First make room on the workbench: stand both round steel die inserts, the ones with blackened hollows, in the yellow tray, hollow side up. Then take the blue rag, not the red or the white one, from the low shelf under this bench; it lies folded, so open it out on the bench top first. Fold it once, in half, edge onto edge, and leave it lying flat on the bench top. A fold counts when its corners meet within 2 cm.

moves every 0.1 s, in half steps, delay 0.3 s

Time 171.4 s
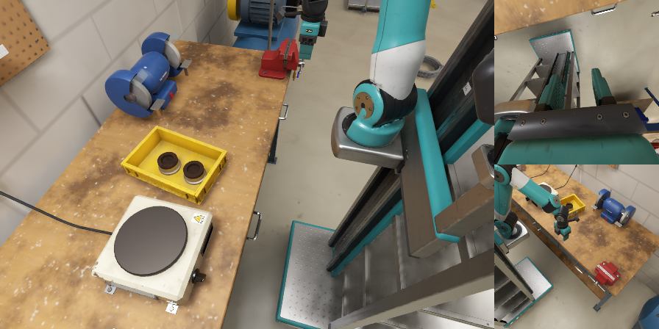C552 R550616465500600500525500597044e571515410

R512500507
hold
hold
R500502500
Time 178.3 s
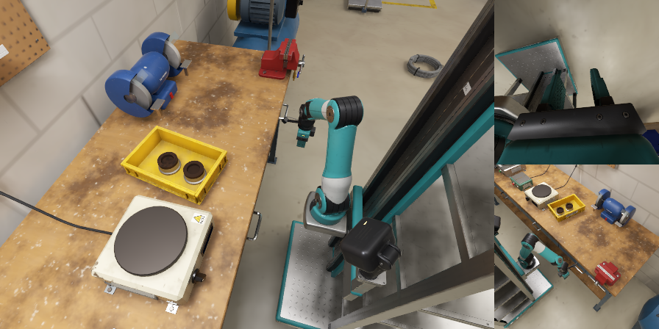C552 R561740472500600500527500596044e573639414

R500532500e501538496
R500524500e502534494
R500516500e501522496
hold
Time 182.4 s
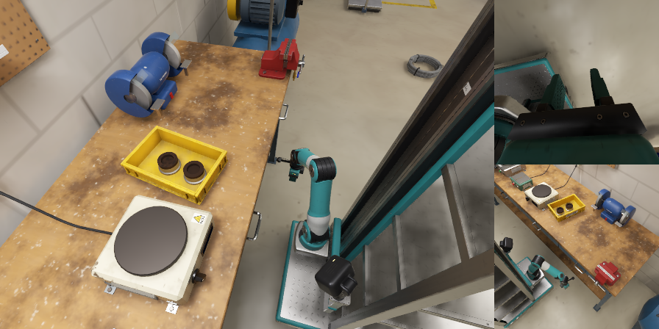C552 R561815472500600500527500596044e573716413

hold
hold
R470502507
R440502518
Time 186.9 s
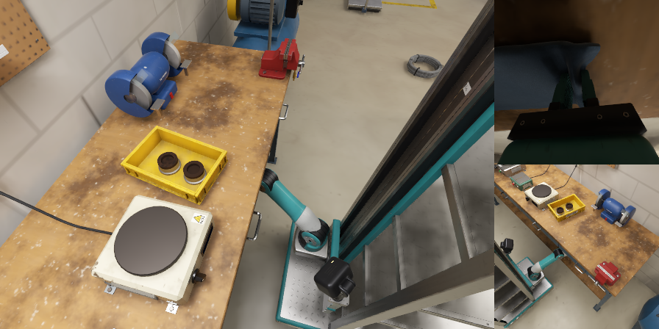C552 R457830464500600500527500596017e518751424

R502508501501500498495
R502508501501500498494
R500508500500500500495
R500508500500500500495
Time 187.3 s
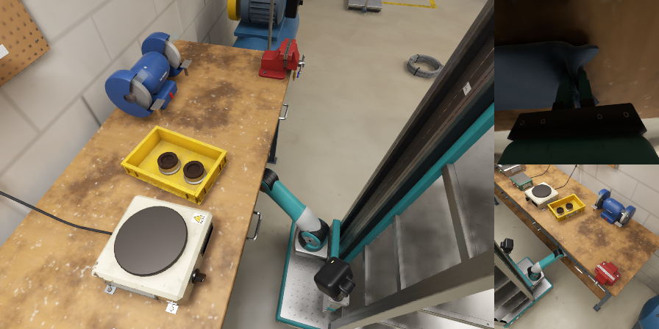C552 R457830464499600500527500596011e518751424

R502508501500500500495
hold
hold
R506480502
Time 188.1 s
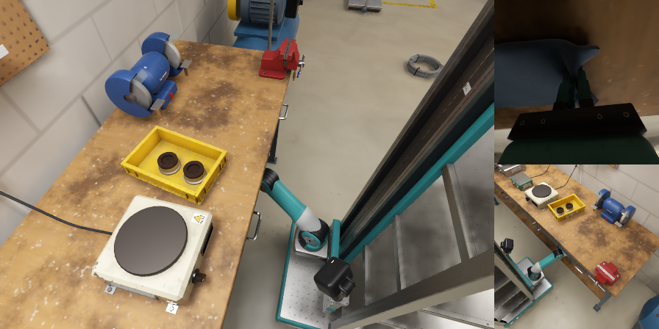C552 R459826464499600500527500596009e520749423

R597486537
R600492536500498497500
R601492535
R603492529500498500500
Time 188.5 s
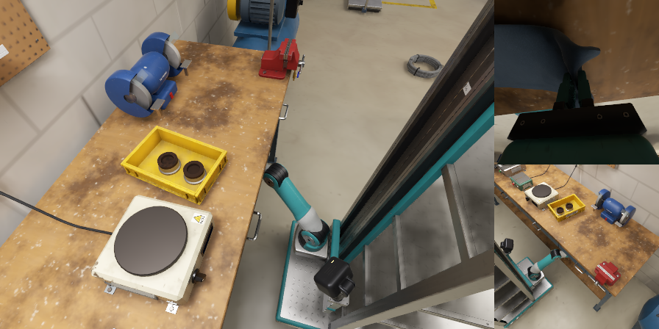C552 R476820471499600500527500596009e531739424

R605494526500498500500
R603494519
R607496514
R608496508500498500500
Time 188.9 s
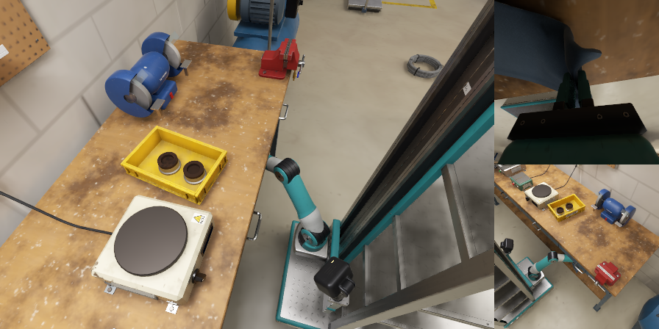C552 R497818477499600500526500597009e543731425

R608496502
R605496496501498498500
R607498490501498498500
R606498484
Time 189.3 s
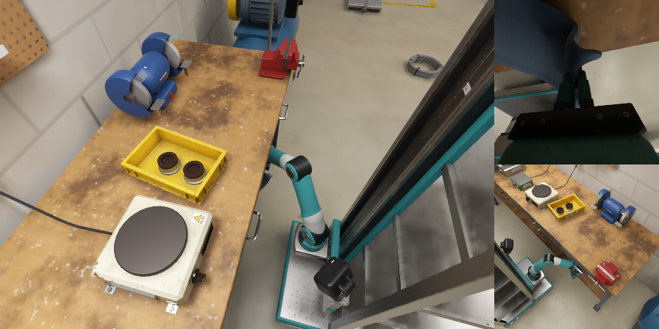C552 R520817479499600500525501597009e555725424

R607498480498498499500
R605498476
R602500473
R585500476500498500500
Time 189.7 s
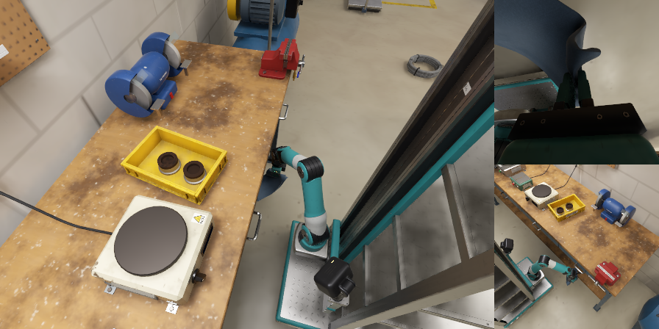C552 R542817477499600500524500597009e565720419

R560500482
R533498489
hold
hold
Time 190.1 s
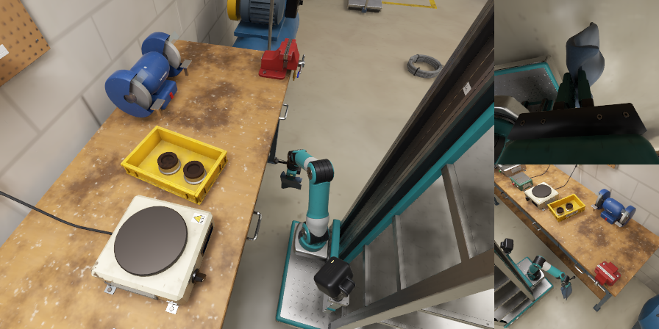C552 R560817472499600500523501597009e573717413

hold
hold
R500496500
R500488500e500488500
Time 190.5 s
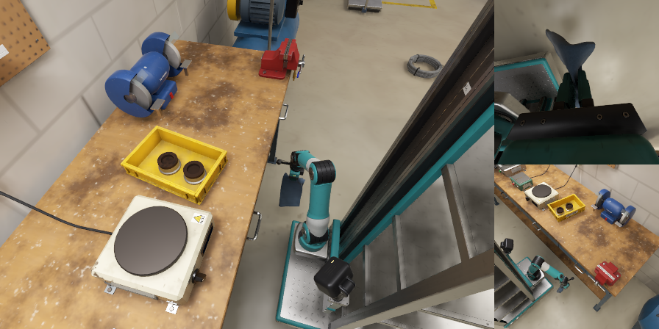C552 R561817471499600500523501597009e573717413

R500478500e500476500
R500468500e499466502
R500460500e500462500
R500452500e501456496
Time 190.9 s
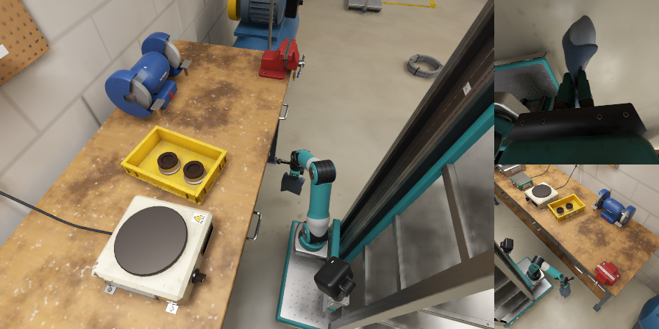C552 R561814471499600500523500597009e573714412

R500446500e500454493
R500450500e501456496
R500456500e500458500
R500458500e499458502
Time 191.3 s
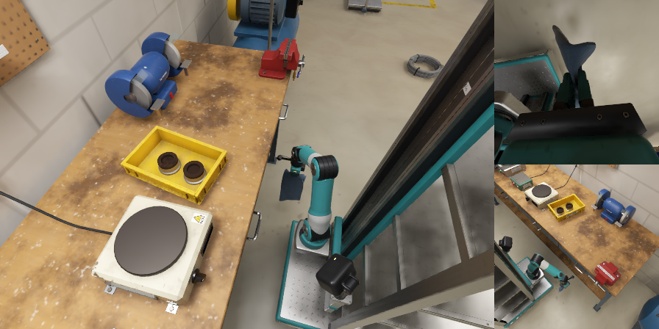C552 R561804471499600500523500597009e574705412

R500458500e500458500
R500460500e499458502
R500458500e499456502
R500456500e500456500
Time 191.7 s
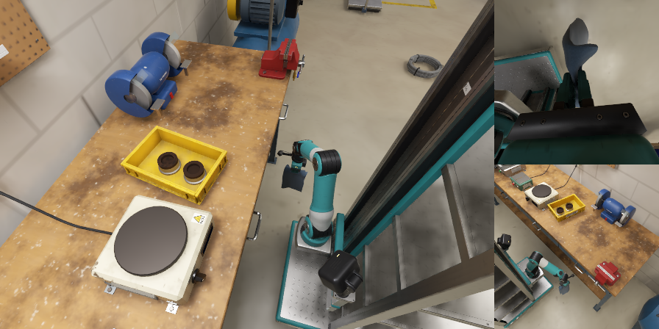C552 R561795471500600500523501597009e574696411

R500456500e500458500
R500456500e500458500
R500460500e499458502
R500458500e500456500
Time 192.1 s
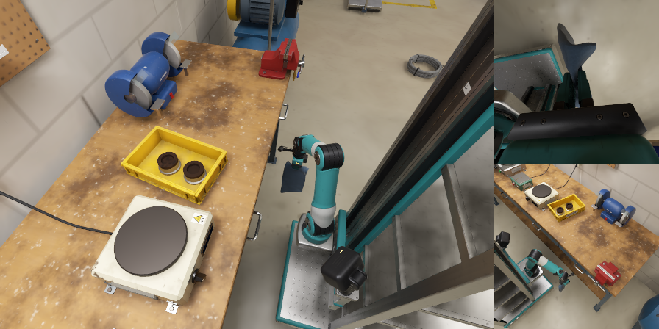C552 R561786471499600500523500597009e574687412

R500456500e500456500
R500456500e500456500
R500458500e500458500
R500458500e500458500
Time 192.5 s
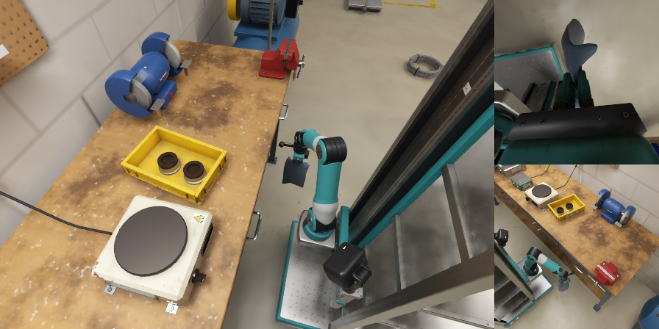C552 R561777471499600500523500597009e574678412

R500458500e498458499
R500456500e500458500
R500456500e500456500
R500458500e500458500
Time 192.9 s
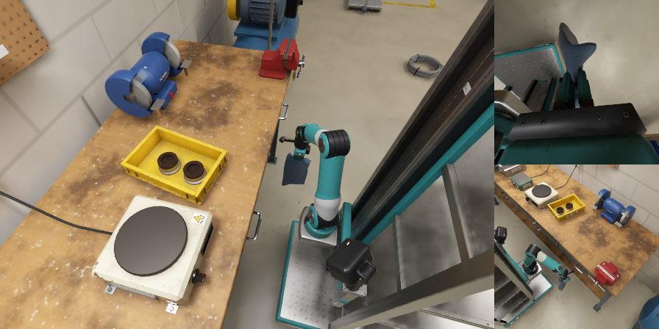C552 R561768471500600500523500597009e574669412

R500462500e499460502
R500462500e499458502
R500472500e497462508
R500480500e498474506
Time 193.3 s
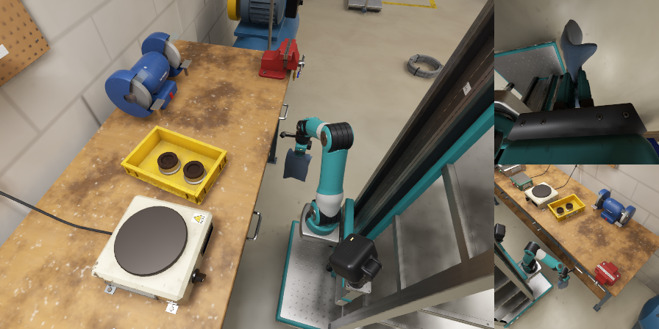C552 R561759471499600500523500597009e574660412

Re499488502
hold
hold
hold
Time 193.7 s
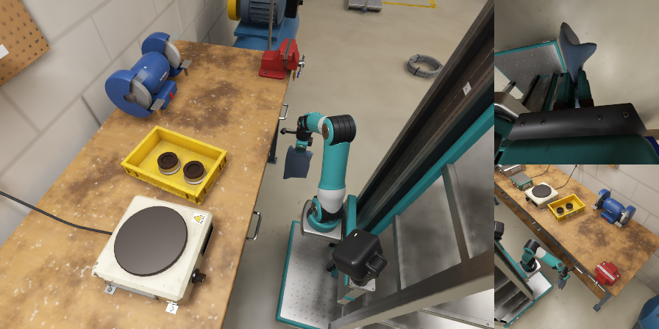C552 R561755471500600500523501597009e573655413

hold
R500496500
R500492500e498492499
R500482500e500482500
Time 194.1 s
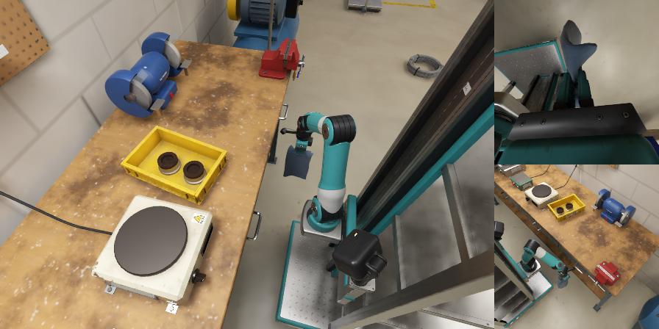C552 R561755471499600500523500597009e573655413

R500474500e500472500
R500464500e500464500
R500456500e500458497
R500448500e500454493
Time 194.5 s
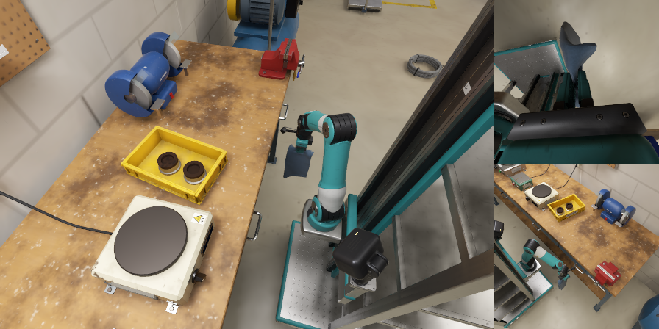C552 R561751471499600500523500597009e573651413

R500446500e500454493
R500452500e500456497
R500460500e500458500
R500458500e500458500
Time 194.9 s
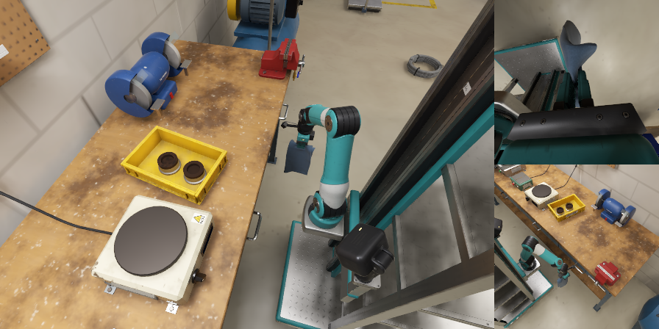C552 R561741471499600500523500597009e574642412

R501456498e498458499
R500458500e500458500
R500458500e500458500
R500460500e499458502
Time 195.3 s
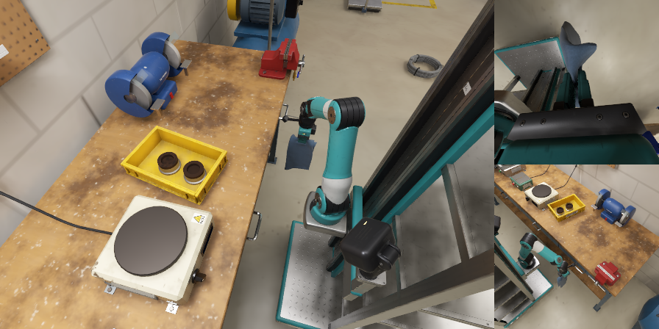C552 R561732471500600500523501597009e574633411

R500458500e500458500
R500458500e500458500
R500460500e500460500
R500458500e500460500
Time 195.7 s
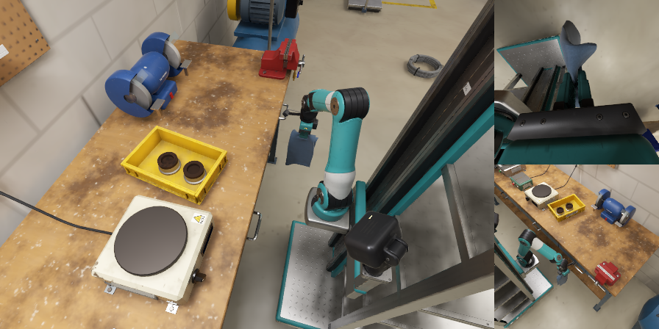C552 R561723471499600500523500597009e574624412

R500458500e500458500
R500458500e500458500
R500458500e500458500
R500458500e500458500
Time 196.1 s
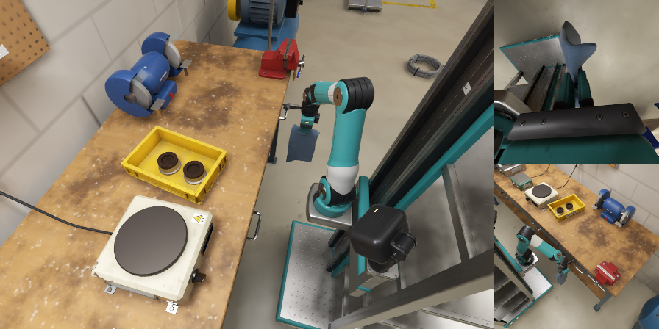C552 R561714471499600500523500597009e574616412

R500456500e500456500
R500458500e500458500
R501458498e498458499
R500460500e500458500
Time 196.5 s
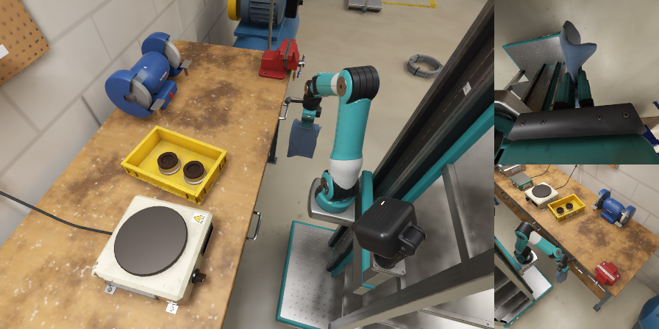C552 R561706471499600500523500597009e574607412

R500458500e499458502
R500464500e498460503
R500470500e498460506
R500482500e498474506
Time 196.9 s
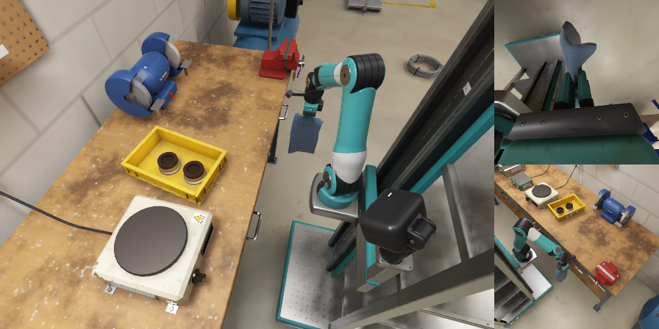C552 R561697471499600500523500597009e574598412

R500490500e499488502
hold
hold
hold
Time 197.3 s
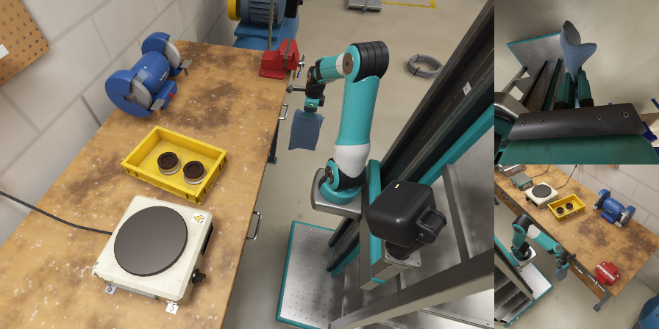C552 R562693471500600500523501597009e573592413

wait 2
R497464500
R493428502
R491402506
R490392507
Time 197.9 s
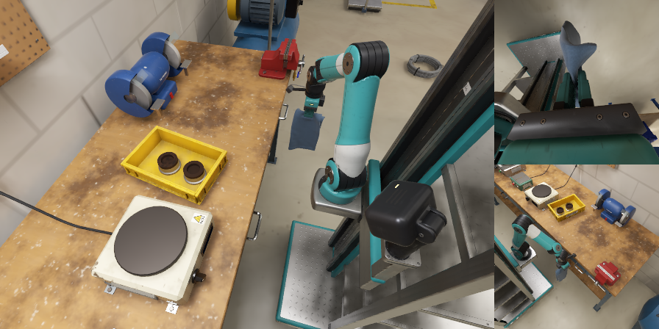C552 R561692471500600499523501597009e574592411

R488388506500498500500
R488388506
R490386507
R491388506
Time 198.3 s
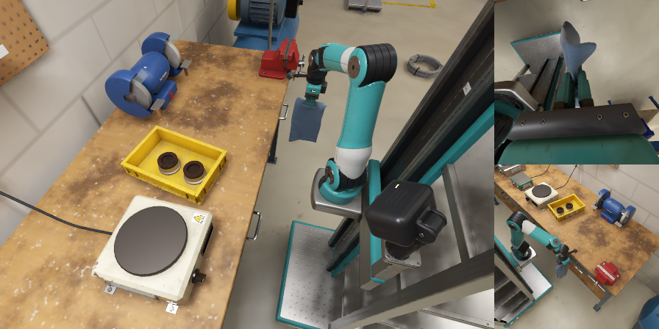C552 R560671473500600500523500597009e575589402

R488386506
R486388509
R471398519502500501500
R470432520503500500500
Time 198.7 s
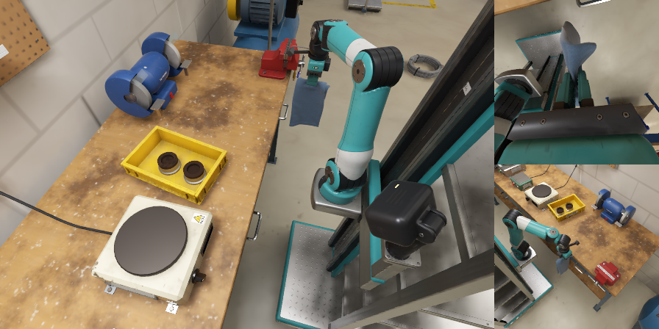C552 R557647474500600500523500597009e576588398

R483472513
hold
hold
hold
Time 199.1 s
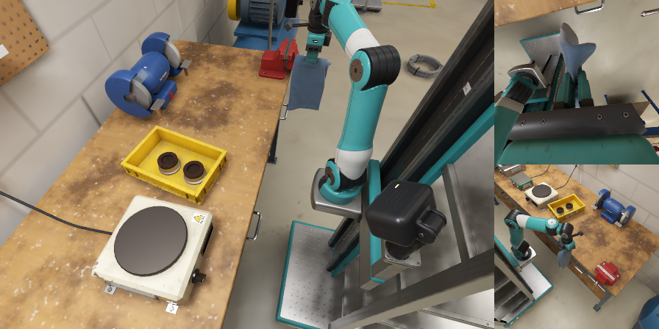C552 R552629477500600501523499597009e574589402

hold
R503472502500506500527
R506448505500514500526
R513454512502536501500
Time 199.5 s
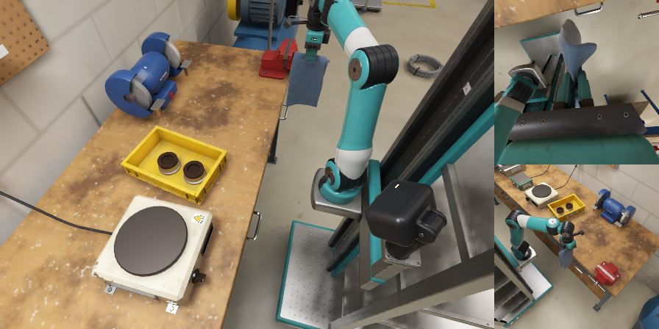C552 R552629477500600501523499597009e574589402

R522476521502556501500
R528492526499568502500
R531498525499570502500
R531500525499572502500
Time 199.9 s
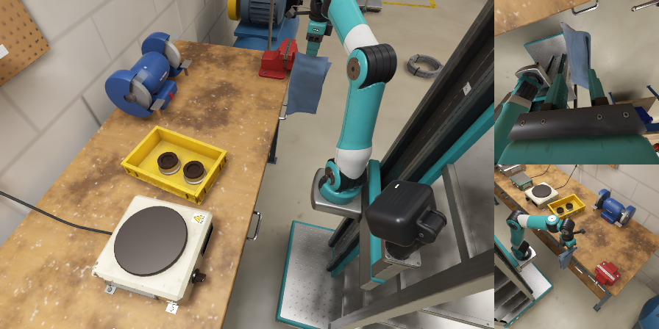C552 R555621479499600502541498591035e574590405

R529498524500570500500
R528498526500570500497
R528498526500568500500
R528498526500570500500
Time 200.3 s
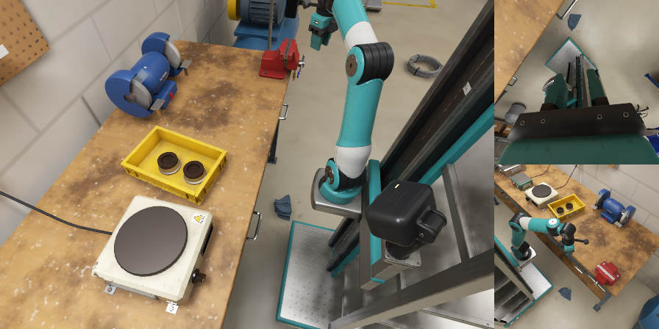C552 R561620484499600502580500559035e574591410

R528500526499570502500
R529498524499568502500
R525498521500560500500
R516498512500536500500
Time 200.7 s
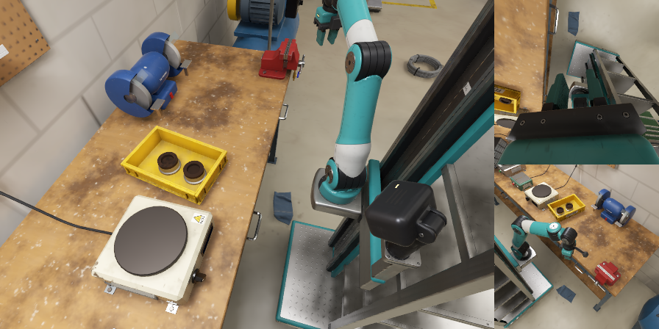C552 R567620490500600502599500512032e576593416

R506500505500514500500
R500500500
hold
R498506499500496500500
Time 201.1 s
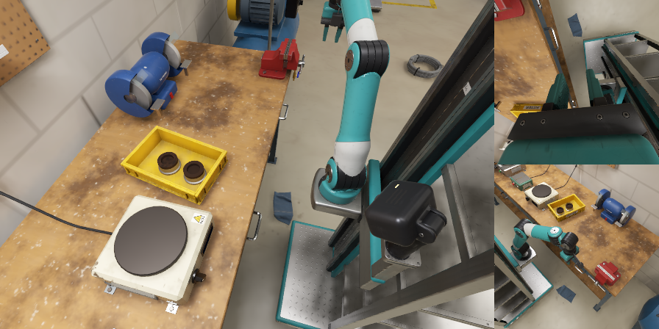C552 R571620494499600501597501478032e576595419

R500540497500486500500
R501572496501478498500
R502572497501478498500
R501550496500484500500
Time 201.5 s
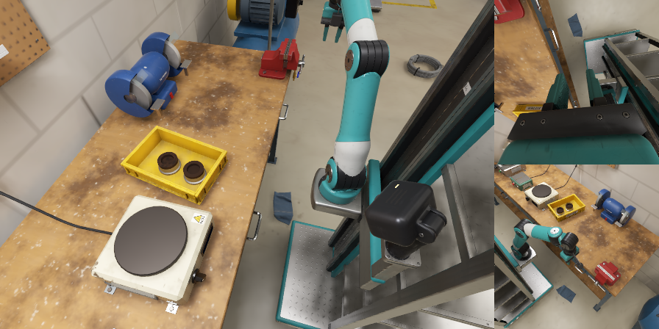C552 R571621494499600501598501479032e576594418

R500540497499488502500
R500536497499490502500
R500538497500488500500
R501546496500486500503
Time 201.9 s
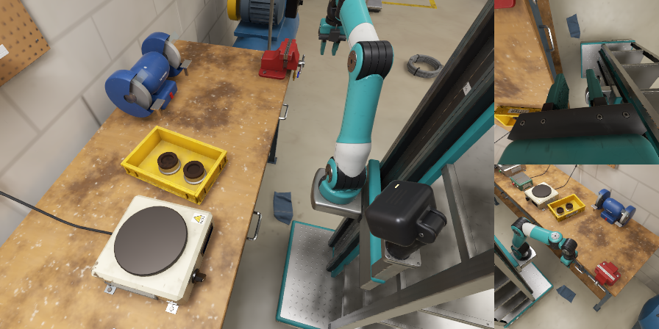C552 R571635493500600501600500493032e577593415

R499572494500478500500
R502598494500470500500
R500610493500466500500
R500612493500466500500
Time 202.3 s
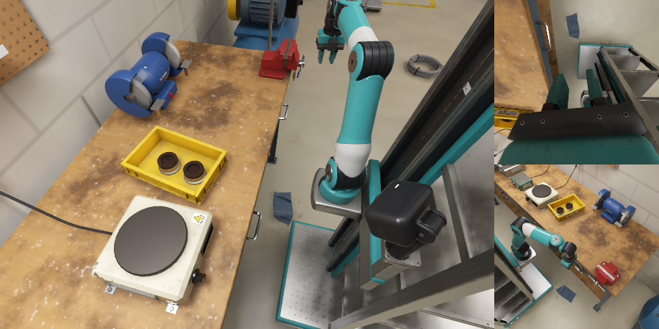C552 R571644492499600501600501503035e577592414

R500612493500466500500
R500610493501466498500
R500608493501468498503
R500610493500468500500
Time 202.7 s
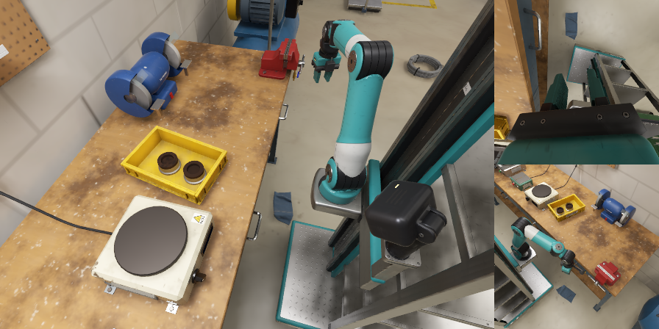C552 R571668491499600500596501527035e577594417

R502610491500466500500
R502608491500466500500
R500610493500466500500
R500612493500466500500
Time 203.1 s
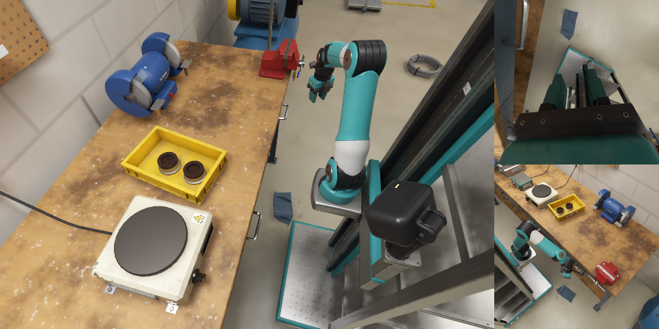C552 R571691489499600500587500549038e576598426

R500610493500468500503
R500608493500468500500
R500610493501466498500
R500608493501466498500
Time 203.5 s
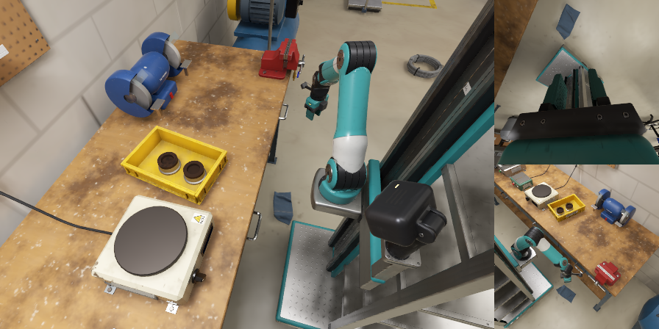C552 R571715488499600500572500570040e575607439

R500610493500466500500
R500610493500466500500
R500610493500468500503
R500606493500468500500
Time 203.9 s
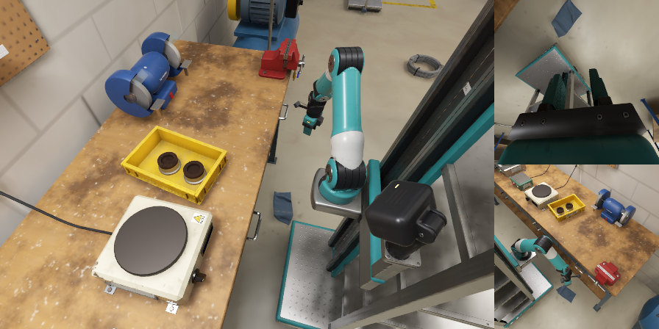C552 R572738486500600500553500585041e574621452

R500604493500468500500
R501584496503474500500
R500548497503486500500
hold
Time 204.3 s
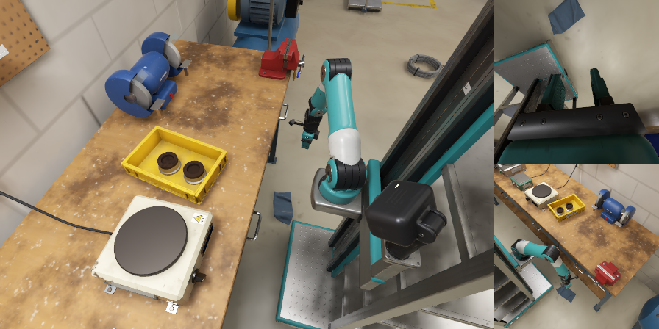C552 R572761485500600499531501595044e573639463

R500498500500500500500
hold
hold
R500504500
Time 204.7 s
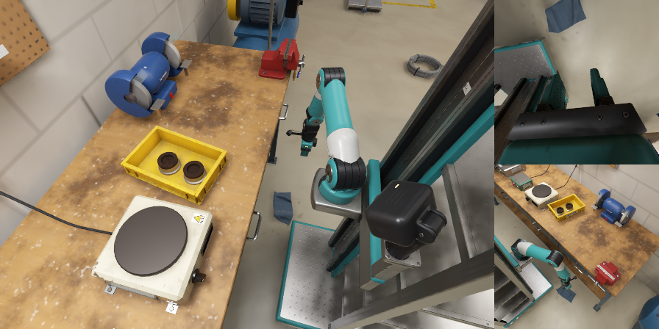C552 R572770484500600501522499598044e573644465

R500510500e500510500
R500518500e501518498
R500522500e501524498
R500530500e500530500
R500536500e500536500
